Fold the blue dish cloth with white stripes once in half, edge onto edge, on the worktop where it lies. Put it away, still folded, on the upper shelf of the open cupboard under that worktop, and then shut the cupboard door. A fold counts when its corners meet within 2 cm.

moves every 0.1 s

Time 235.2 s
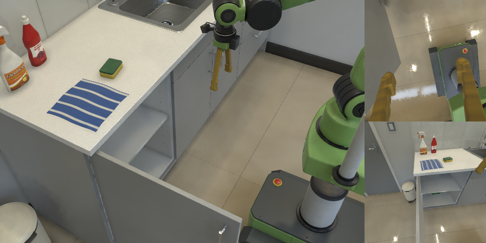C545 R530705499499600500548501588096e669601502

R501499500
R492500499
R477502500
R461503501
R452504501
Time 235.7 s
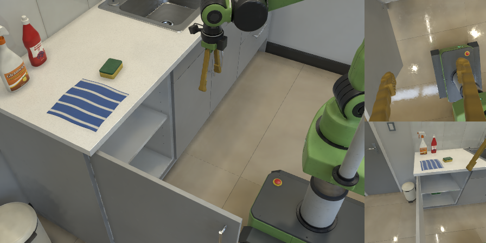C545 R519706500500600500548500587096e659600502

R447505501500499500500
R446505501
R446504502
R447504501
R447505501
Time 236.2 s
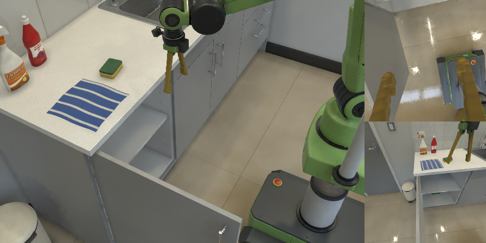C545 R490709500501600500548500588096e630603501

R447505501
R447504501500499501500
R446504501
R446505502
R447505502
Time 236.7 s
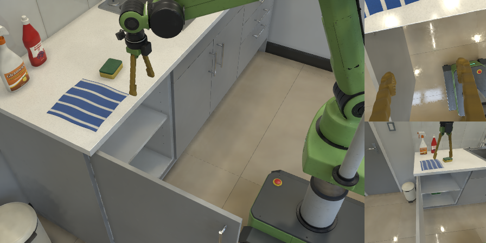C545 R463711501501600500547500588096e603611501

R447504501
R448504501
R453504502501499501500
R463503501
R477501500
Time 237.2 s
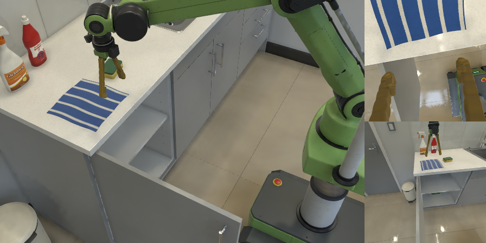C545 R436714502501600500546499589096e579625501

hold
hold
hold
hold
hold
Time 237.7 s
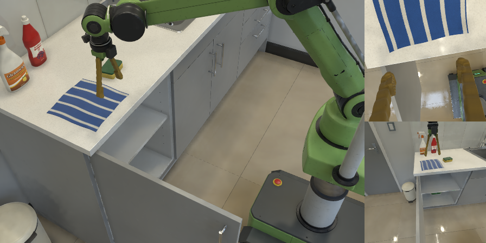C545 R435714502500600500546500589096e577627501

hold
R501497499
R502497499
hold
hold
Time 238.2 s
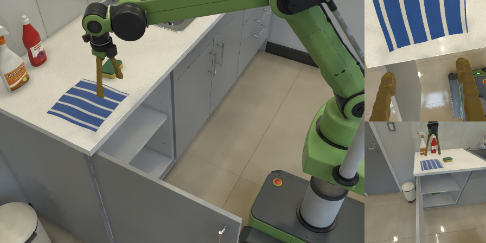C545 R435714502500600500546500589096e578626501

hold
R493511505501500503500
R484525511503499507500
R476537517505499510500
R474541518506499512500
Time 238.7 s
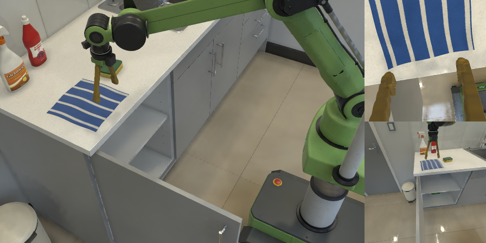C545 R428725507490599505545500589096e576628501

R473543519506498512500
R474541519506498512500
R479534515505499510500
R485527510504499507500
R492520505
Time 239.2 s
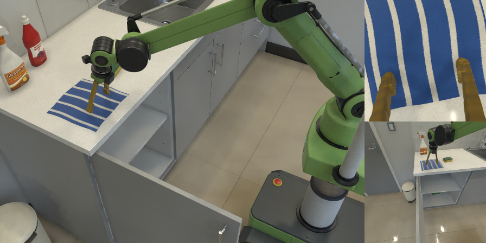C545 R417743515474596512543500590096e569633503

R497516502501500502500
R500514500
R501512499
R501508499
R500506500
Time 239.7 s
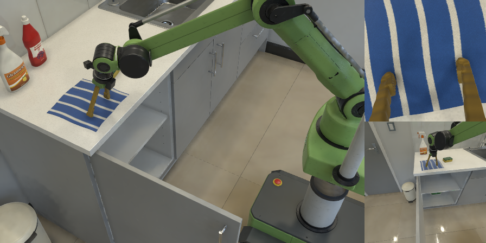C545 R416749515472595513543500590096e567635503

hold
hold
R501503499
R503501498
R509501494500501500500
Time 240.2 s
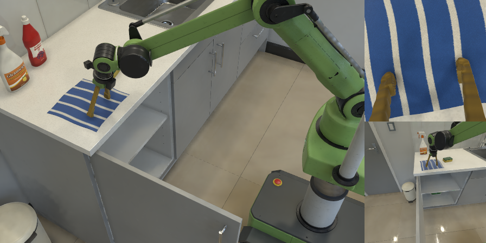C545 R417749515472595513543500590096e568635503

R516500490500502500500
R521500487500503500500
R522501486500503500500
R520500486
R518500488500502499500
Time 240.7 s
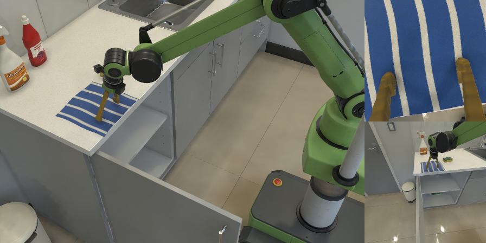C545 R427749509472595514547500588096e574629500

R511500493500502499500
R505500497
hold
hold
R504487497502498500490
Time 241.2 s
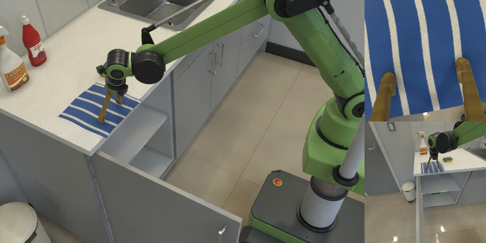C545 R429749508473595515548500588096e576628500

R508475495505496500490
R513477493513489501460
R515490493520482501460
R517497491524478501460
R517498491525478501463
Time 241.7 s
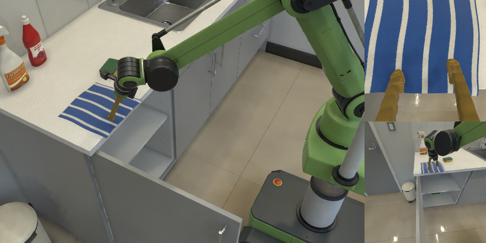C545 R436742505464587534522473594064e584622495

R517499491525478501500
R516499491525478501500
R517498491524479501500
R517498490524479501500
R516498490524478501500
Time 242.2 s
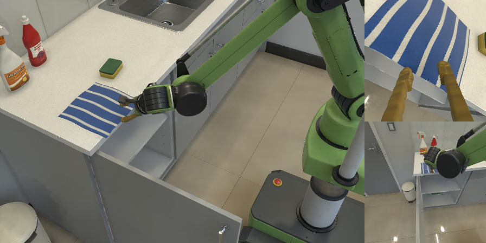C545 R443742501446569549492438578040e591618488

R516498490524478500500
R516498490524479500500
R516499490524479501500
R515501490525479503500
R513504492524481505500
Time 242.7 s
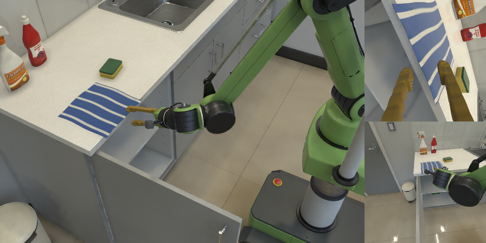C545 R452742495422541548471409529040e593618485

R505509497520488510500
R497515501516495516500
R492517503512498516500
R490512505508500512500
R489507507505500508500
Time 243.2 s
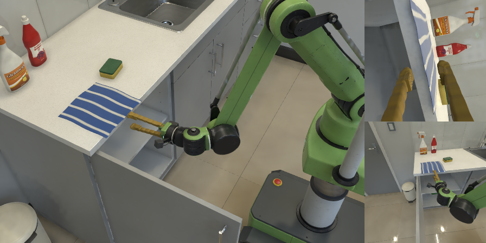C545 R449749497413510548492400505040e574632480

R487504507
R487501508
R488499508500501501500
R487500507
R488499506500500500500
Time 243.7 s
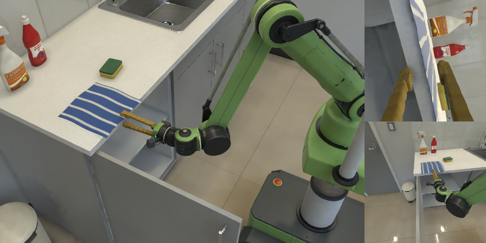C545 R442750500413507548494400503040e568637481

R492498505
hold
R497499502
hold
hold
R500498500501500501460
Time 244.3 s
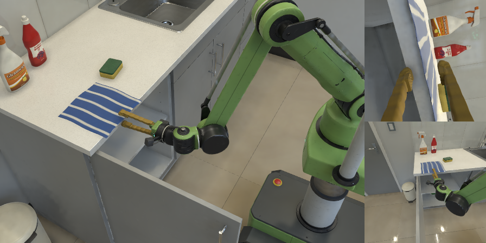C545 R441750501412508548493400504040e568637482

R502498499
R503497499
hold
R502498499
R502497499
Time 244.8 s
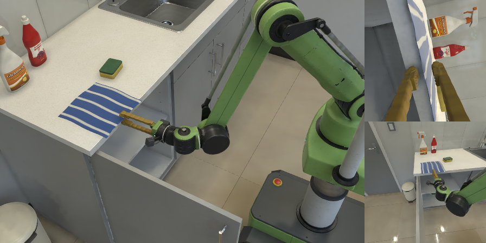C545 R442749501412507548494400503017e568636482

hold
hold
hold
hold
hold
